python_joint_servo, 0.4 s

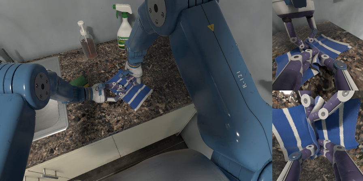R joints 128 -4 95 7 -28 -25, 584 -196 27, 8 2 -100, 92 37 8, 0, tips 0 -6 146, 12 6 147, -12 6 147. L joints 106 -18 79 96 -68 -78, 551 -120 27, -3 -93 -37, -96 13 -24, 0, tips 0 6 146, 12 -5 147, -12 -6 148. Torso joints 790. Camera 147 -28 631, 52 -22 -82, -38 -92 1
right.servo_j([2.241, -0.076, 1.651, 0.127, -0.490, -0.430])
right.gripper.move(0.000)
right.move_thumb(0.000, -0.006, 0.146)
right.move_index(0.012, 0.006, 0.147)
right.move_middle(-0.012, 0.006, 0.147)
left.servo_j([1.846, -0.316, 1.383, 1.684, -1.185, -1.365])
left.gripper.move(0.000)
left.move_thumb(0.000, 0.006, 0.146)
left.move_index(0.012, -0.005, 0.147)
left.move_middle(-0.012, -0.006, 0.148)
torso.move(0.790)

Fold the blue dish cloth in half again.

right.servo_j([2.304, -0.087, 1.623, 0.100, -0.635, -0.370])
right.move_thumb(0.000, 0.025, 0.126)
right.move_index(0.012, -0.018, 0.133)
right.move_middle(-0.012, -0.020, 0.133)
left.servo_j([1.946, -0.327, 1.408, 1.601, -1.188, -1.102])
left.move_thumb(0.000, -0.024, 0.126)
left.move_index(0.012, 0.018, 0.134)
left.move_middle(-0.012, 0.019, 0.134)
